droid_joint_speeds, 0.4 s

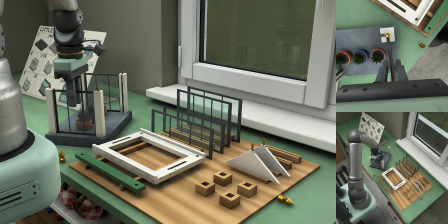R joints -50 36 -10 115 12 30 87, 384 308 909, 0 0 -100, -82 -57 0, 18. Torso joints 588. Camera -117 -582 1209, 66 68 -32, 72 -69 0

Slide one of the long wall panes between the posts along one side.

[-0.04, -0.17, -0.06, -0.01, -0.05, 0.19, 0.04, 0.83, 0.000]
